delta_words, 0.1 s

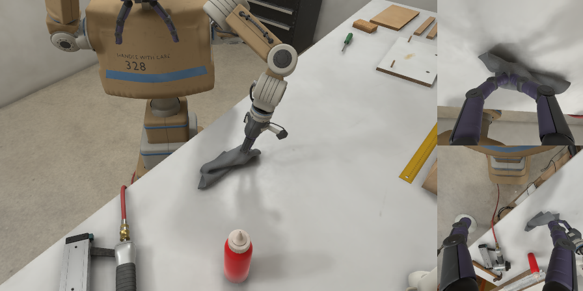R -187 365 739, 0 100 0, 100 0 8, 126, tips 0 -74 146, 0 74 147. L 85 656 612, -17 98 8, -49 -1 -87, 0, tips 0 7 145, 0 -9 145. Camera 1569, 0 72 69, 100 0 0

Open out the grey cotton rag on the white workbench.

R left 1 away 1 tipaway 0 L left 3 up 54 near 14 tipnear 5 cw 1 tipright 3t500478487i500532481
